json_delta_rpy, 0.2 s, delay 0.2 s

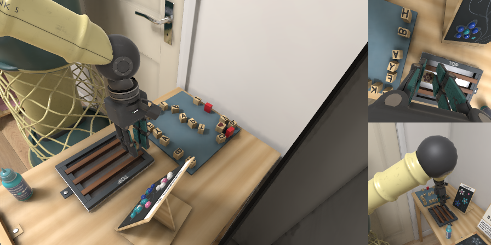R 718 -140 76, 15 -1 -99, -9 -100 0, 26. Camera 1002 -379 536, -37 60 -71, 79 61 10

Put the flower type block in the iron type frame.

{"arm": {"position": {"x": -0.5, "y": -0.7, "z": -0.2}, "rotation": {"roll": 0.1, "pitch": -0.2, "yaw": 0.1}, "grip": 0.16}}
